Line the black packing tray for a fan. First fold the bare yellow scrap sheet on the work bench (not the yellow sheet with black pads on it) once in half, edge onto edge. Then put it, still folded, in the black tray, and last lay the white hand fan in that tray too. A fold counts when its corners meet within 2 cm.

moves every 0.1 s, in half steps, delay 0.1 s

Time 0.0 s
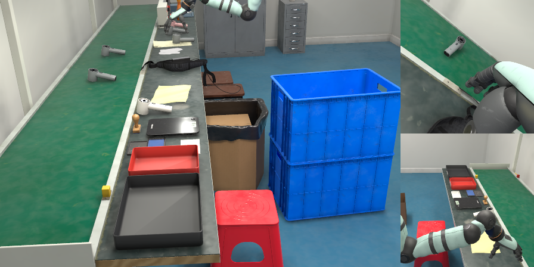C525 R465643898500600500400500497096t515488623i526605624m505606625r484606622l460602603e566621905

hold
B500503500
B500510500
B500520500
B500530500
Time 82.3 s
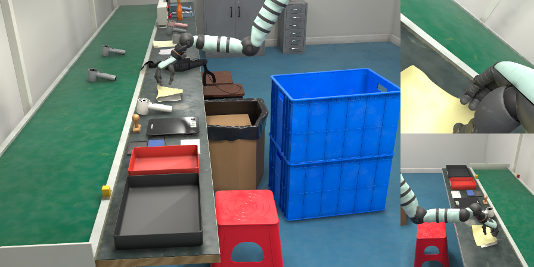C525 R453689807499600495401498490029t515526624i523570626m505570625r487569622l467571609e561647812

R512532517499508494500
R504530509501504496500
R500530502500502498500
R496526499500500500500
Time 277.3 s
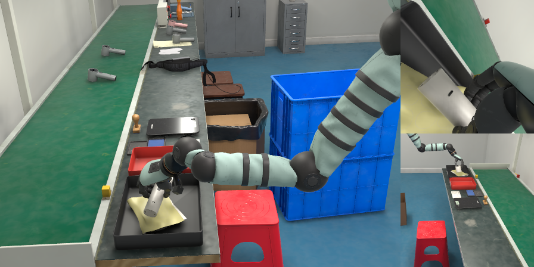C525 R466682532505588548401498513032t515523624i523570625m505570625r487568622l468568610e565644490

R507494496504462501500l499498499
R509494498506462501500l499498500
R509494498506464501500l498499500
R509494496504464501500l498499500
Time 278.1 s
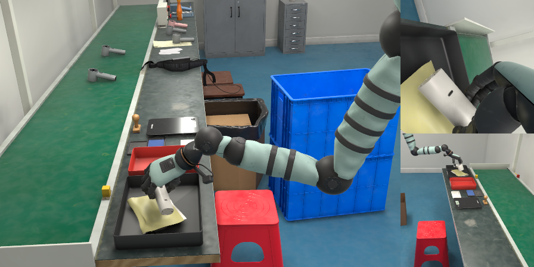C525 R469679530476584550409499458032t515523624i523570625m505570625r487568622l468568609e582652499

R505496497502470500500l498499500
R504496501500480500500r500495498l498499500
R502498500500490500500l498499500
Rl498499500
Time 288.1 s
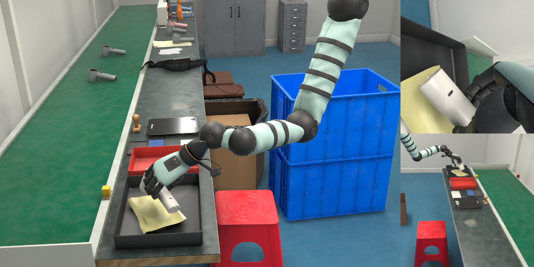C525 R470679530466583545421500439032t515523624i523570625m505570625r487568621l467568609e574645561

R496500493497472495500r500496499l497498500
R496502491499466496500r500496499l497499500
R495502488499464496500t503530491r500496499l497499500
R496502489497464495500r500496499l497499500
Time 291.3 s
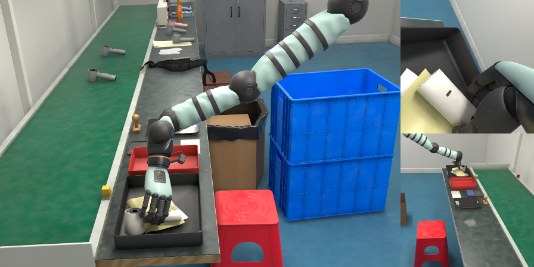C525 R465691517465593488532500405032t515523624i523570625m505570625r487568621l467569609e534618577

R501500502l497499500
R501486504499502506500l497499500
R503472505495506511500i499484496l497499500
R507464506494508515500
R504460507493508519500
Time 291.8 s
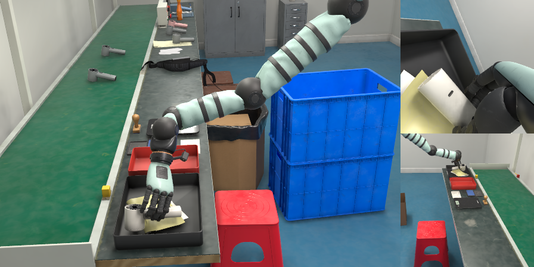C525 R465687518459591487530500404032t515523624i523570625m505570625r487568621l467569609e538624578

R504466511496514516500
R505478515498522510500
R503488515499530504500
R503496515498534500500
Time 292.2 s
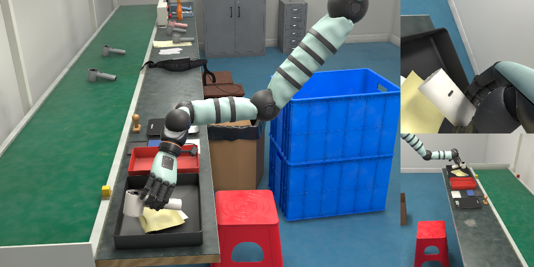C525 R466681521449586492516500401032t515523624i523570625m505570625r487568621l467569609e550635581

R502500517498536500500
R502502519500536500500
R502502517500536498500
R500500516500538498500
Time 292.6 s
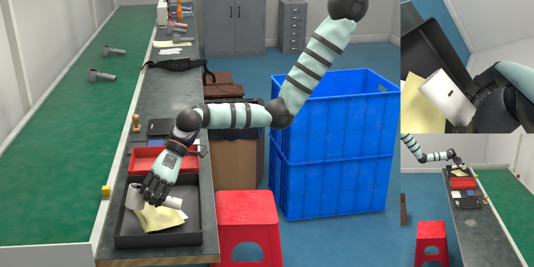C525 R466681525450587505489499401032t515523624i523570625m505570625r487568621l467569609e560643580

R500500518500538500500
R502502519500536500500
R500502518500536500500
R498500516502536500500
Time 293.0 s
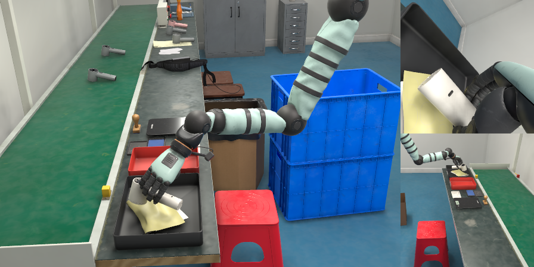C525 R467682530455587518461499408032t515523624i523570625m505570625r487568621l467569609e570648579

R503500515502536499500
R505502515500536498500
R507504516499536498500
R511506515499538498500
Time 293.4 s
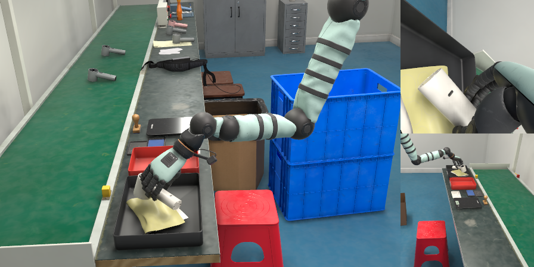C525 R468682534463589529437499422032t515523624i523570625m505570625r487568621l467569609e575649575

R511506513499538498500
R512504511499536498500
R511504513499536498500
R513506513499536498500
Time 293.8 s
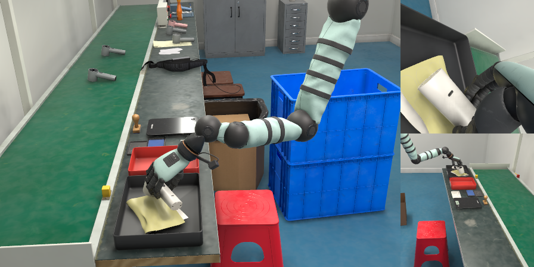C525 R471683538475590535418499443032t515523624i523570625m505570625r487568621l467569609e576649569

R510508511500528498500
R507510506500520498500t503529491m500490497r500498500l500499500
R501516504499512498500
R500522502497504497500
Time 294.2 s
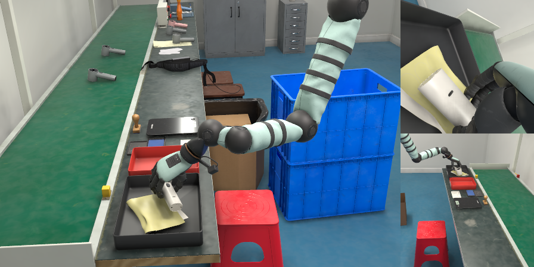C525 R473686540483591537409500460032t515523624i523570625m505571625r487568621l467569609e575647565

R498524501
R500524502498500500500i499484495r500496499
R500520498501500502500
R501514496509498504500
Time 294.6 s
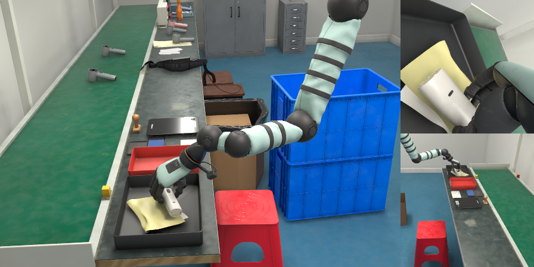C525 R473691540485592536408500461032t515523624i523570625m505570626r487568621l467568609e576648566

R503508495510498502500
R502504499504500501500
hold
hold
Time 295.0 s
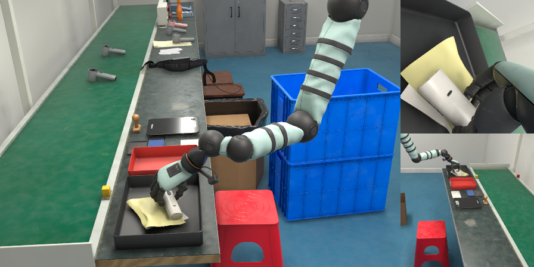C525 R473692540483590540408500460032t515523624i523570625m505570625r487568621l467568609e576647565

R500502500t503526492i500486496m500492497r500498500
Rt501511498i500494499m500496499r500499500
Rt500499500i500501500m500501500r500501500l500501500
hold
Ri500501500m500501500r500501500l500501500
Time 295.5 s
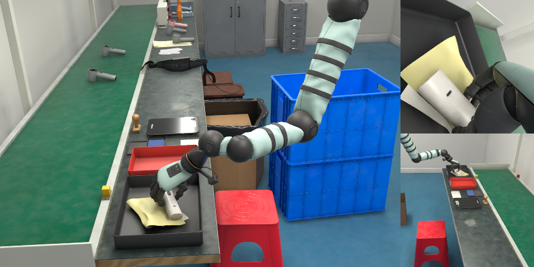C525 R473692540483590540408500460035t515521625i523571625m505571626r487568621l467569609e576647565

Rt500500499m500501500r500501500l500501500
Rt500498500i500502500m500502500r500502500l499503500
Rt500494500i501506500m500506500r499507500l499507500
Rt500492500i501509500m500508500r499510500l498509500
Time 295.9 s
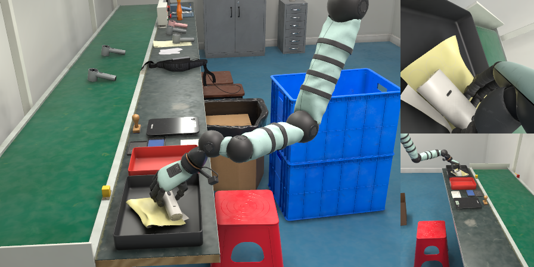C525 R473692540483590540408500460038t515520624i523573625m505573626r487570621l467571609e576648565

Rt500494500l498507500
Rt500498500i500503500l499504500
Ri500499500
Ri500499500
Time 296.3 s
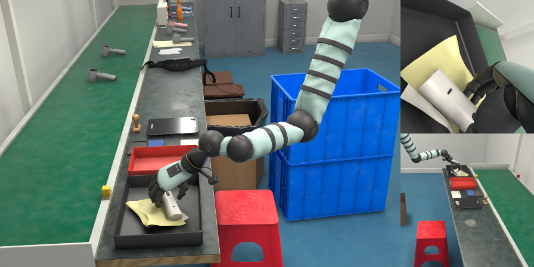C525 R473692540483590540408500460053t515513624i524581625m505581626r486580621l465580609e576648565

hold
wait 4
R504484493
R508468485
R507460479
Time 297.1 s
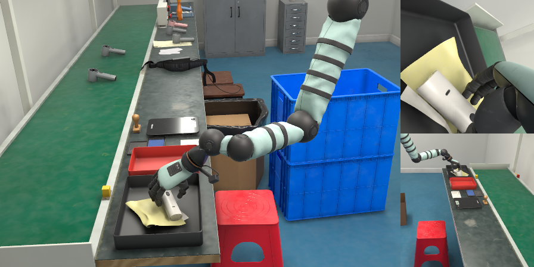C525 R474690539483590540408500460052t515513624i524580625m505581626r486580621l465580609e576647564

R507462479498500500500
R506464473490500500500
R508466467480502497500
R508464459470502497500
